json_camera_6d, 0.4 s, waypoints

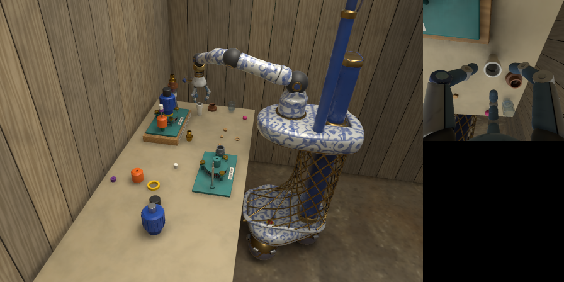R -78 -269 1987, -2 82 57, 56 -46 69, 64, tips 0 -40 146, 35 20 147, -35 20 146. Base. Camera 1042, 3 -82 -57
{"arm": {"position": [-0.078, -0.269, 1.987], "rotation": [-0.825, -0.340, 0.452, 0.565, -0.460, 0.685], "gripper": 0.064, "thumb": [0.000, -0.040, 0.146], "index": [0.035, 0.020, 0.147], "middle": [-0.035, 0.020, 0.146]}, "base": [0.000, 0.000, 0.000]}

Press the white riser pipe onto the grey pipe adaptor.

{"arm": {"position": [-0.079, -0.265, 1.989], "rotation": [-0.824, -0.345, 0.449, 0.566, -0.460, 0.685], "gripper": 0.064, "thumb": [0.000, -0.040, 0.146], "index": [0.035, 0.020, 0.147], "middle": [-0.035, 0.020, 0.146]}, "base": [0.000, 0.000, 0.000]}
